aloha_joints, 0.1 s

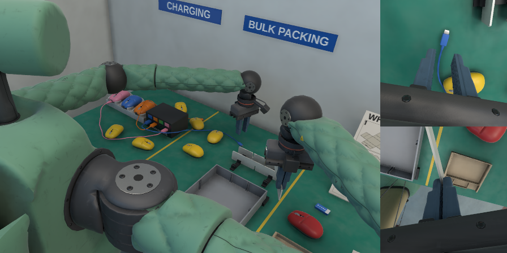R joints 90 104 -76 144 -79 98 -152, 381 -488 200, 0 0 -100, 21 -98 0, 1. L joints 84 -4 -87 71 83 -91 -51, 779 -312 71, 0 0 -100, -81 58 0, 24. Torso joints 579. Base. Camera -251 -452 750, 79 27 -55, 35 -93 4
[1.469, -0.071, -1.511, 1.239, 1.449, -1.589, -0.888, 0.22, 1.566, 1.815, -1.330, 2.512, -1.386, 1.703, -2.645, 0.01, 0.579, 0.000, 0.000, 0.000]

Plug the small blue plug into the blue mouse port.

[1.466, -0.072, -1.513, 1.236, 1.447, -1.587, -0.889, 0.22, 1.565, 1.816, -1.330, 2.511, -1.386, 1.703, -2.646, 0.00, 0.579, 0.000, 0.000, 0.000]
